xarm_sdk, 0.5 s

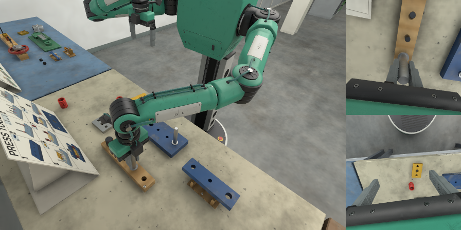R 390 -168 268, 0 0 -100, 0 100 0, 110. L 788 159 79, 0 0 -100, -100 10 0, 20. Camera 997 453 631, -59 -41 -70, -61 79 6
right.set_servo_cartesian([390.1, -168.1, 268.4, -180.0, -0.1, 180.0])
right.set_gripper_position(850)
left.set_servo_cartesian([787.9, 159.3, 78.5, -180.0, -0.2, -95.5])
left.set_gripper_position(151)

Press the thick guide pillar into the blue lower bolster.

right.set_servo_cartesian([389.6, -168.2, 268.5, -180.0, -0.1, 180.0])
left.set_servo_cartesian([765.0, 148.2, 125.3, -180.0, -0.2, -95.5])
left.set_gripper_position(3)
